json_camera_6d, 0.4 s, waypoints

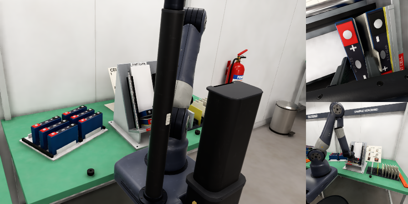R 16 42 1279, -52 22 83, 27 96 -9, 32. Base. Camera 704, 8 -91 -40
{"arm": {"position": [0.016, 0.042, 1.279], "rotation": [0.814, -0.170, 0.556, 0.265, 0.960, -0.094], "gripper": 0.032}, "base": [0.000, 0.000, 0.000]}

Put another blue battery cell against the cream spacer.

{"arm": {"position": [0.030, 0.036, 1.256], "rotation": [0.813, -0.170, 0.557, 0.264, 0.960, -0.093], "gripper": 0.032}, "base": [0.000, 0.000, 0.000]}
